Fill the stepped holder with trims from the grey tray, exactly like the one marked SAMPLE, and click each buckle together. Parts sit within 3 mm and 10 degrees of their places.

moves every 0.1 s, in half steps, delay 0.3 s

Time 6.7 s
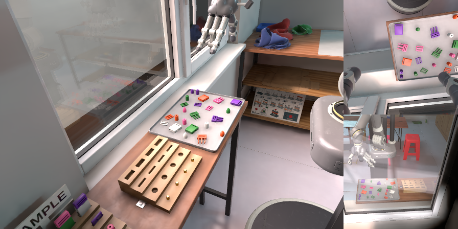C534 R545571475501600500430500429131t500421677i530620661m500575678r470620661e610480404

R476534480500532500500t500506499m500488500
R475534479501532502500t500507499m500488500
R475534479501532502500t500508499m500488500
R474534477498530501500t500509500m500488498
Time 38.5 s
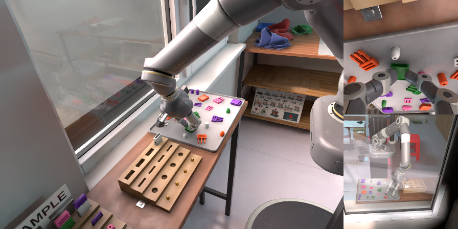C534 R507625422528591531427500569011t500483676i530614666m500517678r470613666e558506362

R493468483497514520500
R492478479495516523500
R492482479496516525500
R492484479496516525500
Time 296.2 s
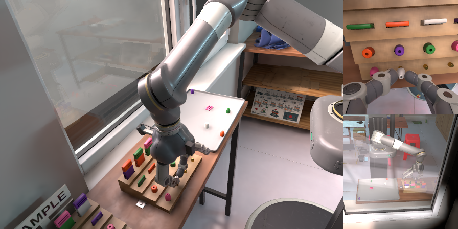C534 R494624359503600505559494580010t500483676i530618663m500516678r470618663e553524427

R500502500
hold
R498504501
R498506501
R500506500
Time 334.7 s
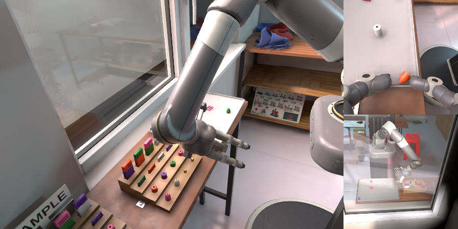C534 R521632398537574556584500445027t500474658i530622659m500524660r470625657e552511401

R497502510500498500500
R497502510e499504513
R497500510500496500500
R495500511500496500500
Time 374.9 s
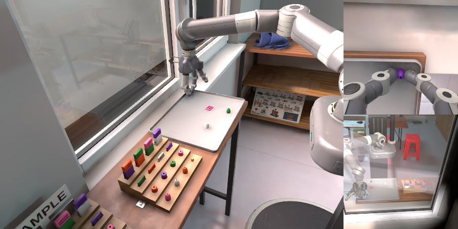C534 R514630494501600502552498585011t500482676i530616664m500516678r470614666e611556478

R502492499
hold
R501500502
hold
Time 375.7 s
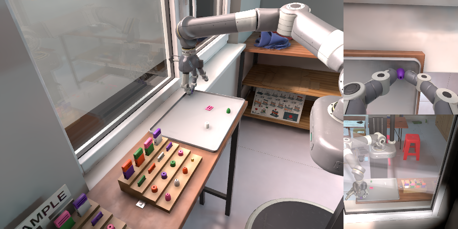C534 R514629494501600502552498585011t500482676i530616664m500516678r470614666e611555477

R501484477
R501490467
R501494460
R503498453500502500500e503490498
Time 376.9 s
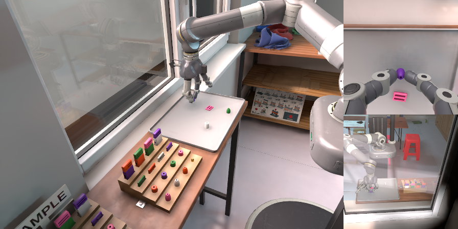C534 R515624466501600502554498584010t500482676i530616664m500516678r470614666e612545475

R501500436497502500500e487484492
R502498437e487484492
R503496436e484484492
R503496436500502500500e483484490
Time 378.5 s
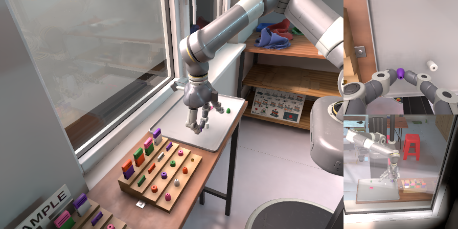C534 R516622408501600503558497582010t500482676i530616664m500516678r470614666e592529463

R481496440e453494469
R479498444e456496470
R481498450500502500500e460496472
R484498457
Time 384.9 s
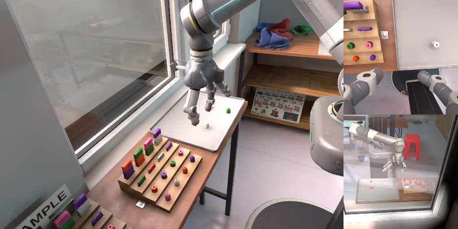C534 R519597404500600502559498581061t500457676i530624657m500541678r470623659e600517458

R533474560t500487500m500512500e556500509
R523480550t500494500m500505500e541500505
R517484537t500488500m500512500e530500503
R511490522t500482500m500517500
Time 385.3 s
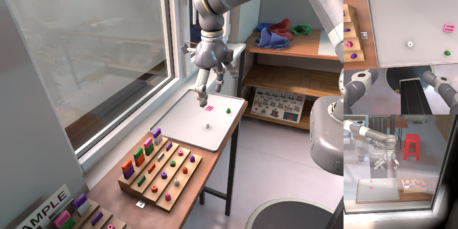C534 R528591419500600502559498581080t500447676i530624657m500551678r470625657e616517462

R504496509t500479500m500524500
Rt500472499m500524500
Rt500476499m500519500
Rt500485500m500513499
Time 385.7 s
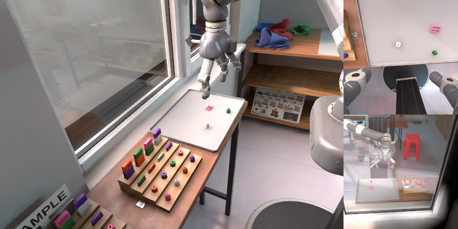C534 R531588425501600502559498581116t500430677i530624657m500570679r470625657e621517462

hold
Rt500498500
hold
hold
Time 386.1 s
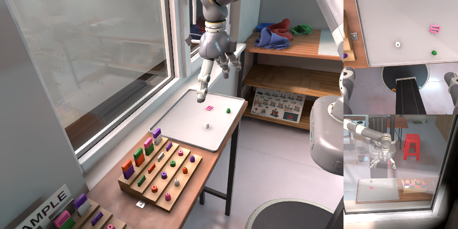C534 R531588425501600502559498581152t500408676i530624657m500590678r470625657e621517462

hold
hold
hold
hold
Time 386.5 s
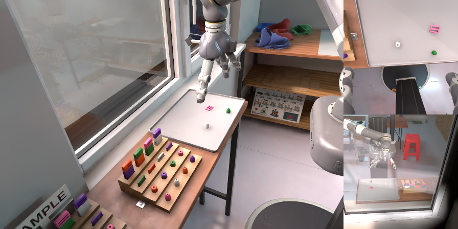C534 R531588425501600502559497581152t500407676i530624657m500591678r470625657e621517462

hold
hold
hold
hold
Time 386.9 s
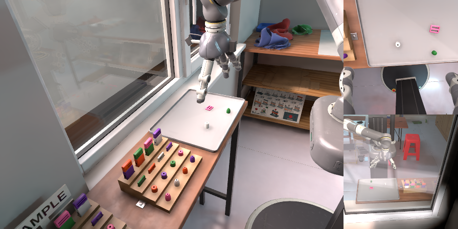C534 R531588425501600502559498581152t500407676i530624657m500591678r470625657e621517462

done
